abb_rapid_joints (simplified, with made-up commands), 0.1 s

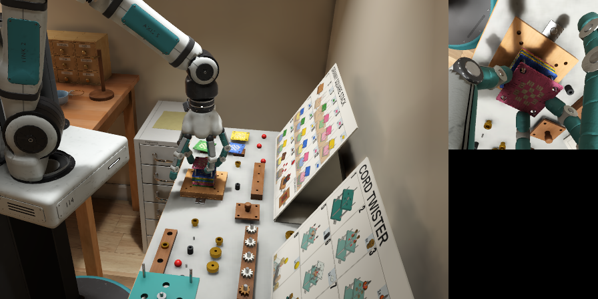R joints -32 1 129 -2 50 42, 389 198 79, 2 -2 -100, 99 -15 3, 50, tips 0 -33 146, 89 -29 145, 21 28 146, -19 25 146, -89 -29 145. Torso joints 540. Base. Camera 748 -686 658, -28 82 -49, 94 34 3
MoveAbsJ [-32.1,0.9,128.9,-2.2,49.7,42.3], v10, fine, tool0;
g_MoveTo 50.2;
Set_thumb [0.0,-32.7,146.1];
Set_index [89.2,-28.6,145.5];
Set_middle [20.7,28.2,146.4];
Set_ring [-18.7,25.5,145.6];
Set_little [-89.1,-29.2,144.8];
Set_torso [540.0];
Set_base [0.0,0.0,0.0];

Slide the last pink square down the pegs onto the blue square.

MoveAbsJ [-32.1,1.1,129.0,-2.2,49.4,42.3], v10, fine, tool0;
g_MoveTo 35.2;
Set_thumb [0.0,-27.4,144.4];
Set_index [89.1,-28.8,145.0];
Set_middle [15.7,20.2,143.4];
Set_ring [-17.3,25.3,145.6];
Set_little [-89.1,-29.3,144.7];
